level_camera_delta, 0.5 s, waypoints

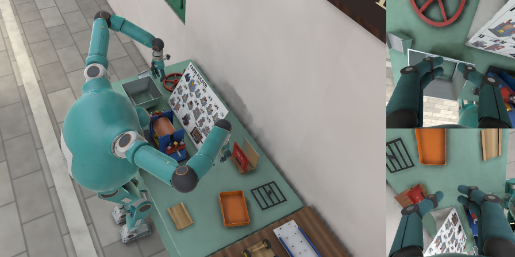R 159 1318 895, 0 100 0, -98 0 -21, 26, tips 0 -22 146, 12 22 147, -12 21 147. L -144 1412 1531, 0 100 0, 62 0 -78, 26, tips 0 22 145, 12 -21 146, -12 -22 147. Base. Camera 1581, 3 77 63, 100 -4 0

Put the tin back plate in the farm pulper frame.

R531511530500543500510t500495500i500505500m500505500 L500500500500500500501t500501501i500500500m500499500 B500500500
